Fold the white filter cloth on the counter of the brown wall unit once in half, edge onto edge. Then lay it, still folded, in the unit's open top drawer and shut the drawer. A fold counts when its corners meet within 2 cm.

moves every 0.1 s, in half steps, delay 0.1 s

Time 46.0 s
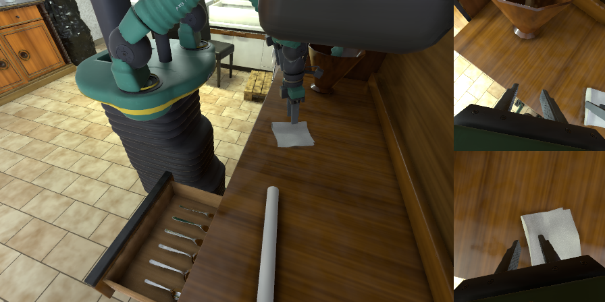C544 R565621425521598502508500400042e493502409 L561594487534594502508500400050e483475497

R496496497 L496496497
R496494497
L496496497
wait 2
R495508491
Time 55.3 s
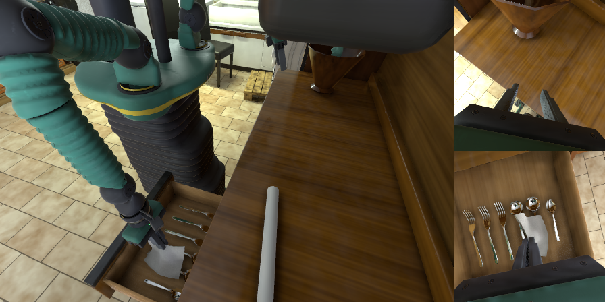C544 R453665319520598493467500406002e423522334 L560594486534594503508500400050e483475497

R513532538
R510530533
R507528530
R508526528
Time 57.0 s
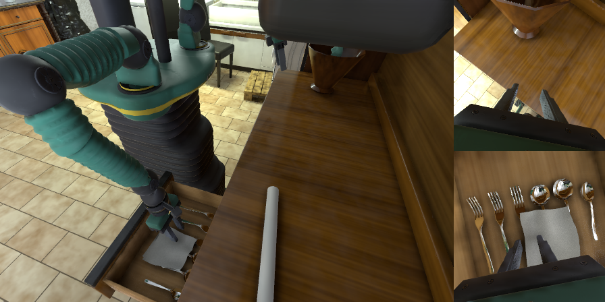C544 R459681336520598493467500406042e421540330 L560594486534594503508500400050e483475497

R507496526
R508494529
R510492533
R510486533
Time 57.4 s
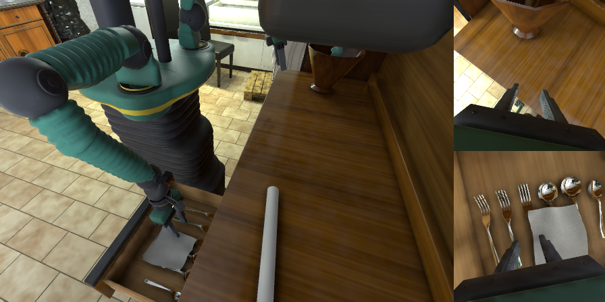C544 R460680340520598494467501406045e421541329 L560594486534594503508500400050e483475497

R508466528e497482504
R504446516
R497432506
R488426499
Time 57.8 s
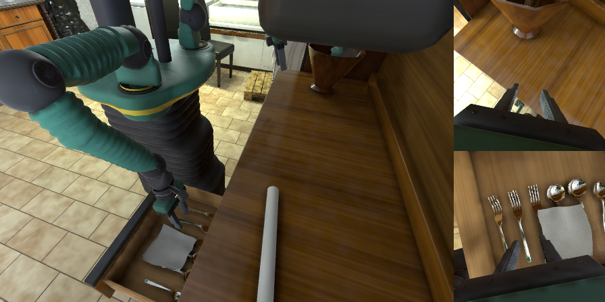C544 R462672345520598493467500406045e421533331 L560594486534594503508500400050e483475497

R474420489
R461418477
R453420470
R453424470
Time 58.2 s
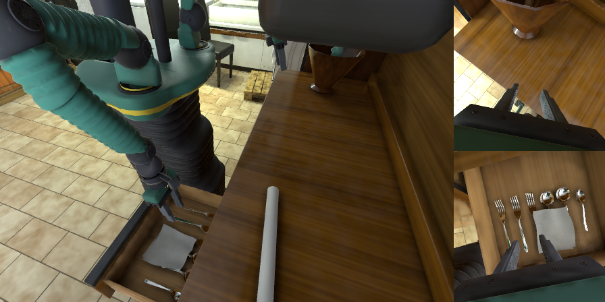C544 R457658343520598493467500406045e419518336 L560594486534594503508500400050e483475497

R460438475
R470454482
R483476489
hold
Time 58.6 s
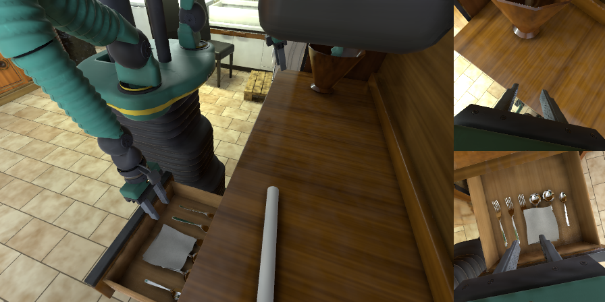C544 R450645337520598493467500406045e417503346 L560594486534594503508500400050e483475497

R498496501
hold
R500500500
R503516485497500499500
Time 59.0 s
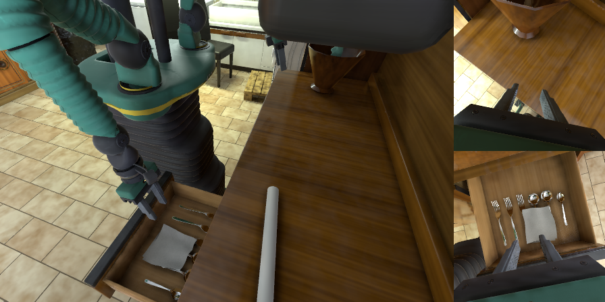C544 R449644336520598494467501406045e417502347 L560594486534594503508500400050e483475497

R510532468
R517550451496500502500
R524562438496500502496
R526566433495500503500
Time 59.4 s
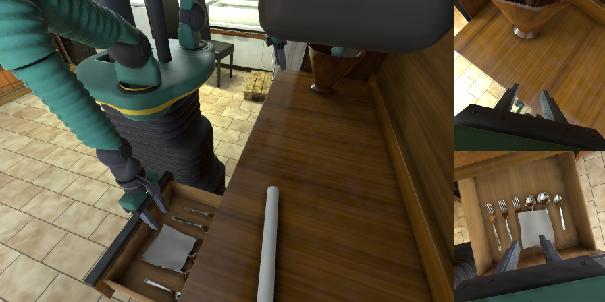C544 R452653328519598492467499406044e421513339 L560594486534594503508500400050e483475497

R524566433494500501500
R522564439494500501500
R521560444
R517552455496500502500
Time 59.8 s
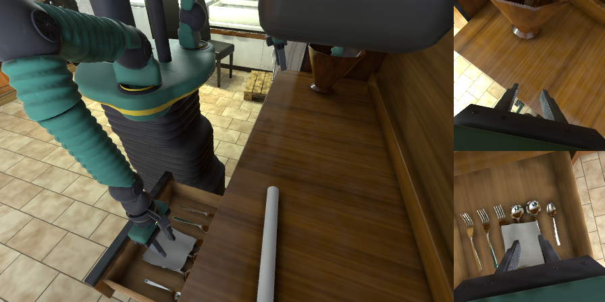C544 R457668314519598490467496406041e429527332 L560594486534594503508500400050e483475497

R515546468496500502497
R510542477
R507536483497500499500
R504520491
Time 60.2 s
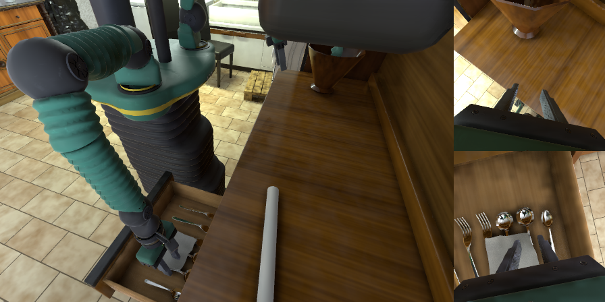C544 R460678308518598489467495406038e432535330 L560594486534594503508500400050e483475497

hold
hold
hold
hold
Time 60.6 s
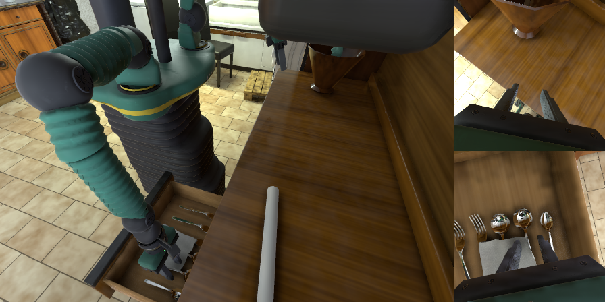C544 R461681306518598488467495406038e433539329 L560594486534594503508500400050e483475497

hold
R499498503
R499502503
R498506501
R498508501
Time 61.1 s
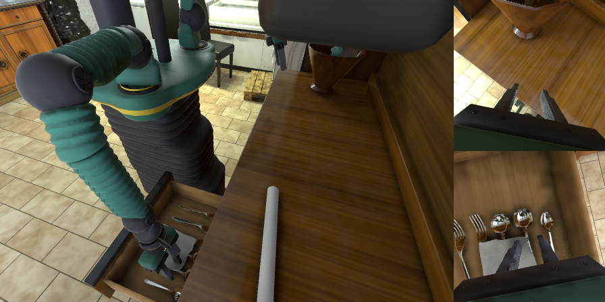C544 R461681306518598488467494406038e433539329 L560594486534594503508500400050e483475497

R498508501
R499508503
R499506503
R499506503
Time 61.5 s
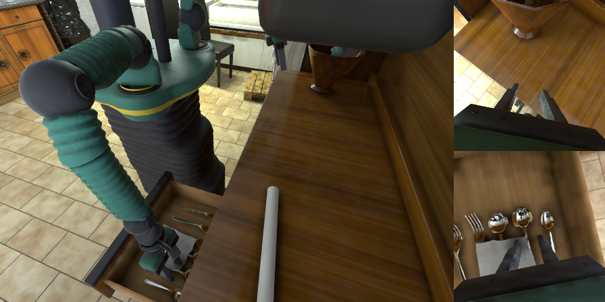C544 R460684306518598488467495406038e432542329 L560594486534594503508500400050e483475497

R499506503
R499504503
R498502501
R498502501
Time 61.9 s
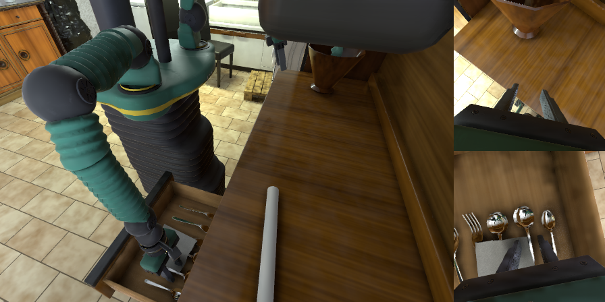C544 R460686306518598488467494406038e432544328 L560594486534594503508500400050e483475497

R499502503
R499496503
hold
R500498500
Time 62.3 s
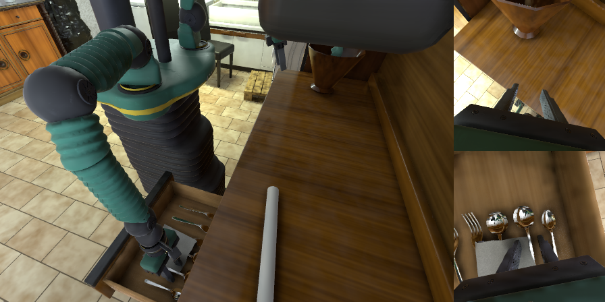C544 R460686306518598488467495406038e432544329 L560594486534594503508500400050e483475497

hold
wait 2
R499498503
R501498506
R502498508
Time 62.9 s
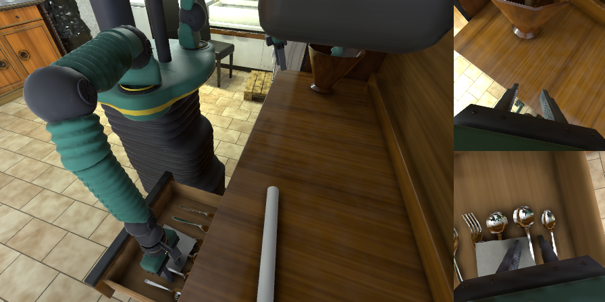C544 R461686306518598488467495406038e432544328 L560594486534594503508500400050e483475497

R504498512
R502498512
R502496512
R502492508
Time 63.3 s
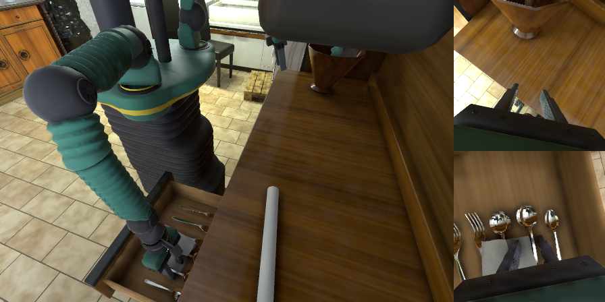C544 R461686308518598488467494406038e433544329 L560594486534594503508500400050e483475497

R500488504
R497476499
R496464497
R490452498
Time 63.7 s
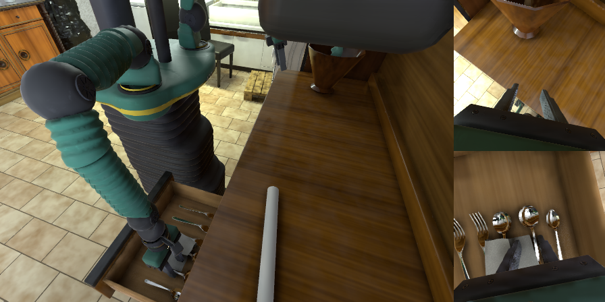C544 R461684309518598488467494406038e432541329 L560594486534594503508500400050e483475497

R485448501
R488464502
R495484503
hold
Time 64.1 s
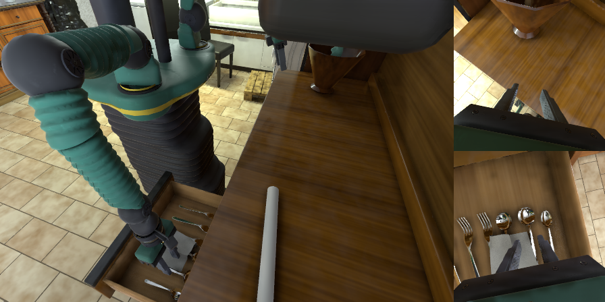C544 R459675308518598488467494406038e431533330 L560594486534594503508500400050e483475497

hold
R490474512502500499500
R478446523504500498500
R469424532504500498500
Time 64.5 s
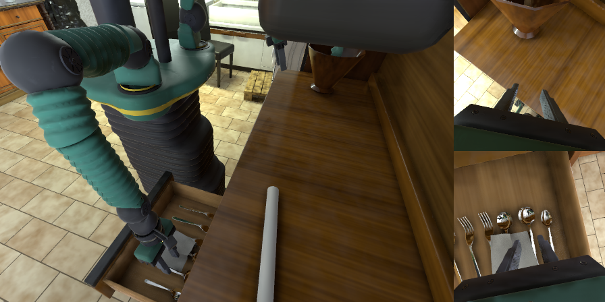C544 R459673309518598488467495406038e430531331 L560594486534594503508500400050e483475497

R464412539504500500500
R455412548506500499500
R447422554508502498495
R435440561506508499500
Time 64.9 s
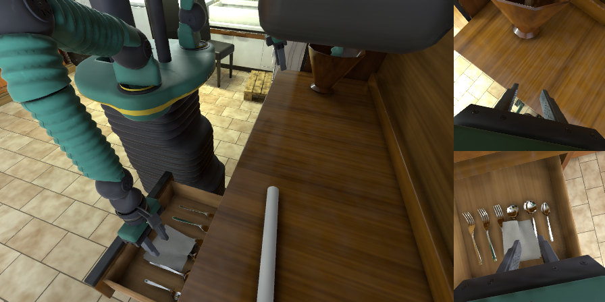C544 R449654318519598492467498406036e421510340 L560594486534594503508500400050e483475497

R423456565506514499495
R418474567506518499500
R414488569505518502495
R412494570505518502500
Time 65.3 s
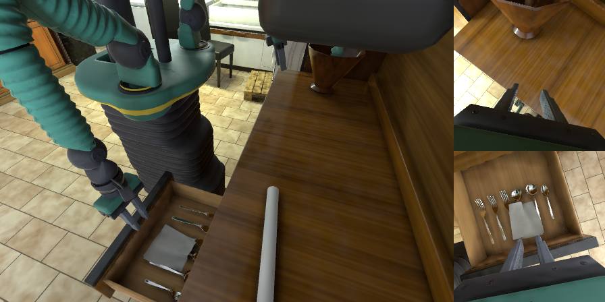C544 R436647329519598493459502409028e410504347 L560594486534594503508500400050e483475497

R415500566505518502497
R423522560504516500500
R434550550503514501500
R456576532503508501500
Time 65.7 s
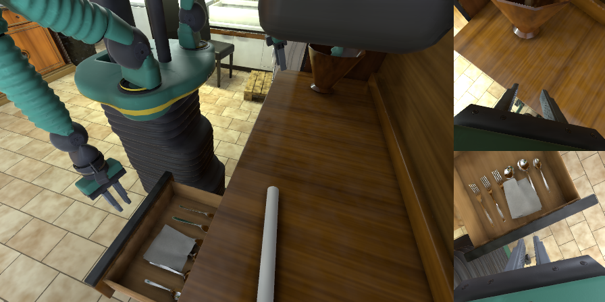C544 R418649343517598494447504415020e394505355 L560594486534594503508500400050e483475497

R481590515e456596471
R501584502e473590469
R512564496
R526536493499500498500
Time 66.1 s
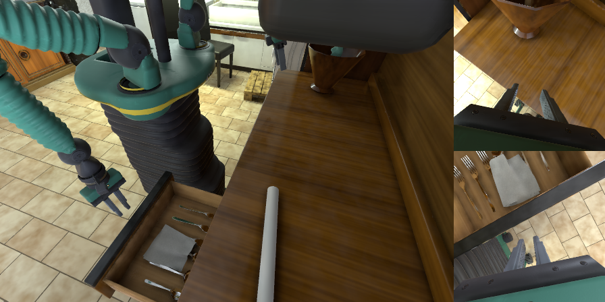C544 R413666347517598495444506417020e383523351 L560594486534594503508500400050e483474497

R536514491497500495500
R541502488495500496500
R545498486497500495500
R551496485498500492500
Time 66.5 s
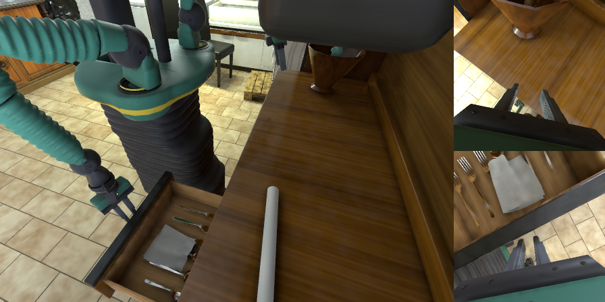C544 R419672344520598494445506417020e384530348 L560594486534594503508500400050e483475497

R558498481495500487500
R573498476493500481500
R584498470491500478500
R592496468492500475500
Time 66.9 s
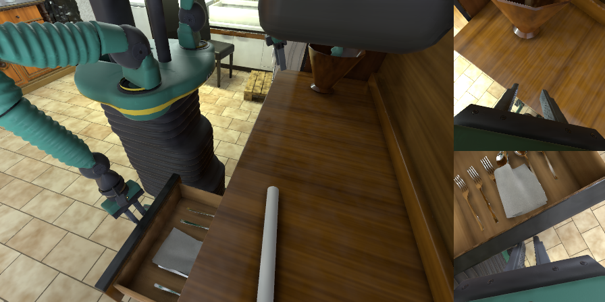C544 R431672340528595491445508417020e384534347 L560594486534594503508500400050e483475497

R592496468492502475500e478552509
R592496468490500476500e482562509
R590496469491500478500e484562508
R590496469493500477500e490564507
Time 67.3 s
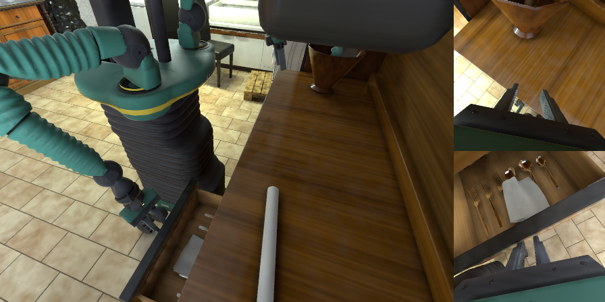C544 R453672333546587484447513416020e380549348 L560594486534594503508500400050e483475497

R590494469493500477500
R590494469492500475500
R591494471492502475500
R589494472492502475500
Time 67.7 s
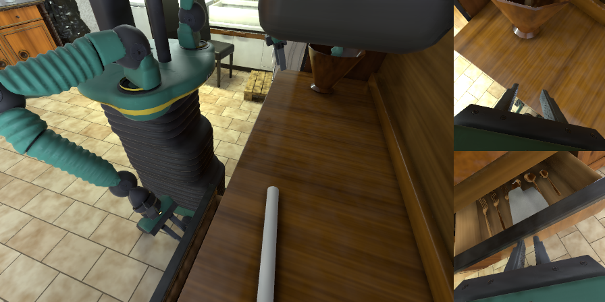C544 R472673326560577480450517415020e380564349 L560594486534594503508500400050e483475497

R586494474491500478500
R574494478493500481500
R556494482494500485500
R531494491
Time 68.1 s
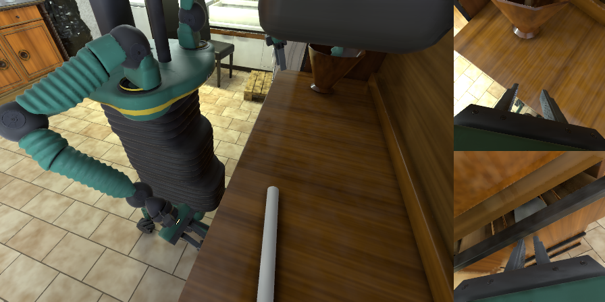C544 R488672321570567476452519414020e383575350 L560594486534594503508500400050e483475497

hold
hold
hold
R499496503
